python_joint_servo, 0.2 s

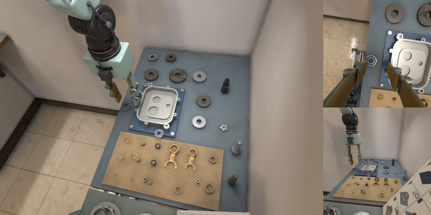R joints 19 37 124 -3 19 -17, 619 -212 82, 0 -2 -100, 0 -100 2, 62. Torso joints 155. Camera 213 -510 733, 50 20 -84, 23 -97 -10
arm.servo_j([0.338, 0.654, 2.160, -0.046, 0.324, -0.291])
arm.gripper.move(0.062)
torso.move(0.155)

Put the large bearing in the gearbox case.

arm.servo_j([0.327, 0.656, 2.165, -0.001, 0.318, -0.322])
